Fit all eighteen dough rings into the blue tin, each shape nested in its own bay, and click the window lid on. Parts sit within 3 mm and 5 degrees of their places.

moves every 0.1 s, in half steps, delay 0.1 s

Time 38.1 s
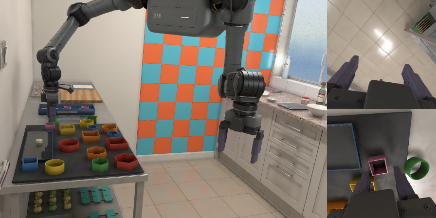C515 R376616590499600501454499589051e395493639 L561588454499600500421499561094e571550542

R497512495
hold
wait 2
R502502500
R502506500
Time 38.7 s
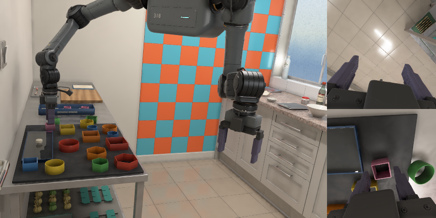C515 R376618588499600500454499589051e395496637 L561588454499600500421499561094e571550542

R502510500
R500510502e497500493
R500510502
R500510500
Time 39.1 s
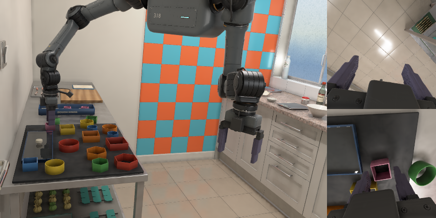C515 R376620589499600501454499589051e395497636 L561588454499600500421499561094e571550542

R502512500
R500510500
R500510500
R500510500
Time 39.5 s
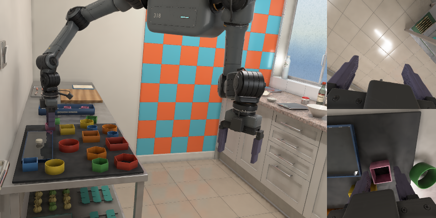C515 R376623589499600500454499589051e395498635 L561588454499600500421499561094e571550542

hold
hold
R500500500500500502497
hold
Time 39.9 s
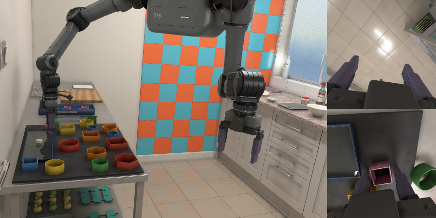C515 R376624589498600500454499589051e395499635 L561588454499600500421499561094e571550542

hold
R498500500500500500497
hold
R500500498500500500497
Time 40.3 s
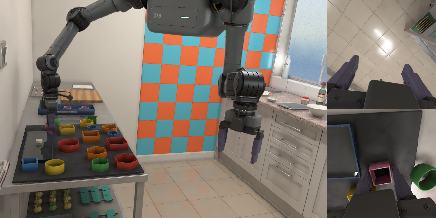C515 R376624589498600500454499589045e395499635 L561588454499600500421499561094e571550542

hold
R500500500500500500497
hold
R500500500500500500497
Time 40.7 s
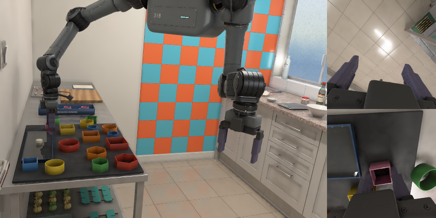C515 R376624589498600500454499589040e395499635 L561588454499600500421499561094e571550542

hold
R500500500500500500497
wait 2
R500488500
R500476500
R498464502
R499456504
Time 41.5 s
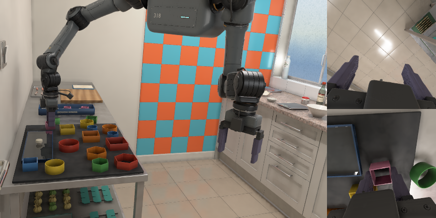C515 R376621588498600500454499589040e395497636 L561588454499600500421499561094e571550542

R494454517
R488458536500502498500
R480468561500504498500
R474476580498504500500
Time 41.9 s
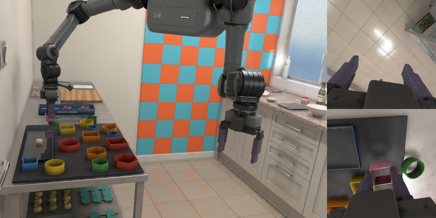C515 R375612593498600501454499589040e394489641 L561588454499600500421499561094e571550542

R470484592500504500500
R467488595500506500500
R465490593500506500500
R467494595500506500500
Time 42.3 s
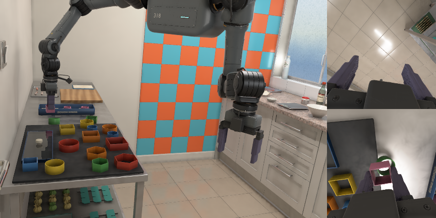C515 R368608612498600500458499591040e396479648 L561588454499600500421499561094e571550542

R467498595
R467502595500504500500
R467504595500506500500
R465508593500506500500
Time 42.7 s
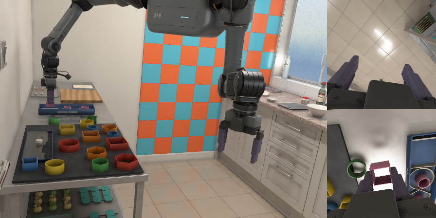C515 R361607633499600500461499592040e397474651 L561588454499600500421499561094e571550542

R468512589500506500500
R472518582
R475522568500504502500
R483526551
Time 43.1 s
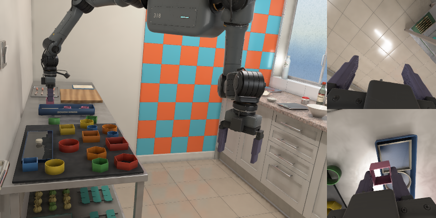C515 R353610653499600500465500594040e397477651 L561588454499600500421499561094e571550542

R489524530
R495520513
R499512504
hold
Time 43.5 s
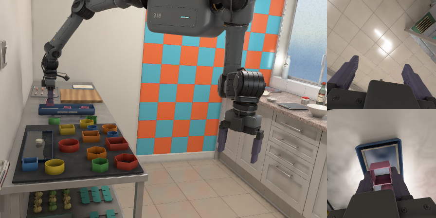C515 R350615660498600500466500594040e398485649 L561588454499600500421499561094e571550542

hold
hold
hold
R500506500
R498512502500502498500
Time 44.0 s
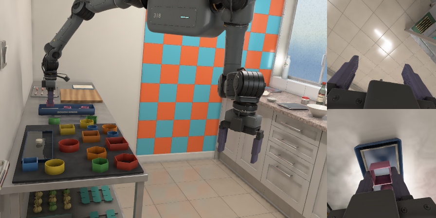C515 R351615661498600500466499594040e398485649 L561588454499600500421499561094e571550542

R498518502
R500522500
R502522500
R500522500
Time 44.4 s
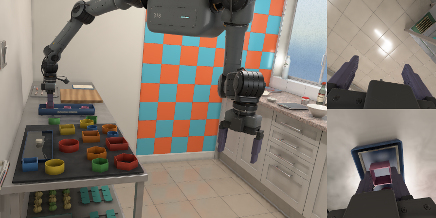C515 R350620661499600500467500594040e398490648 L561588454499600500421499561094e571550542

R498518500
R500514500
R500508500
hold
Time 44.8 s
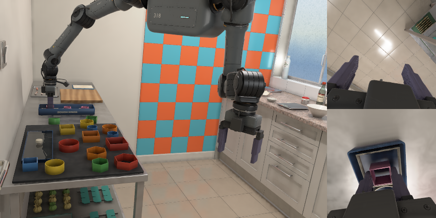C515 R350623661499600500467500594040e399495646 L561588454499600500421499561094e571550542

hold
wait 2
R500502500502500500500
R500504500
R500506498
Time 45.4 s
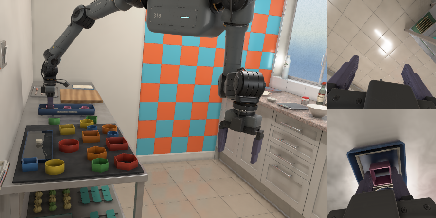C515 R350624661499600501467499594040e399496645 L561588454499600500421499561094e571550542

hold
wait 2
R500500502500500500511
hold
hold
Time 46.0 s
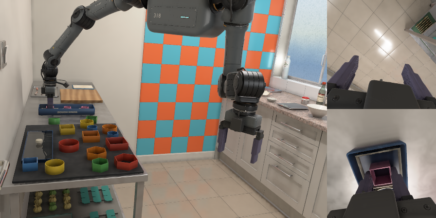C515 R350624661499600501467499594040e399496645 L561588454499600500421499561094e571550542

hold
hold
hold
hold
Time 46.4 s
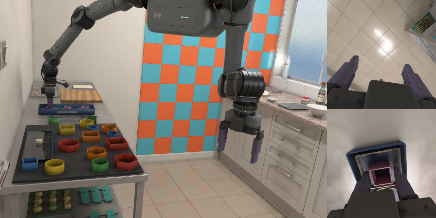C515 R350624661499600501467499594051e399497645 L561588454499600500421499561094e571550542

hold
R500490498
R500478498
R500464498
R503458488500496500508
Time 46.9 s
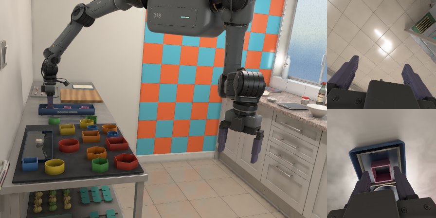C515 R350621661499600501467498594051e399494646 L561588454499600500421499561094e571550542

R508466465500488500500
R516478436498482500500
R523486415498478500500
R525490405500474500500
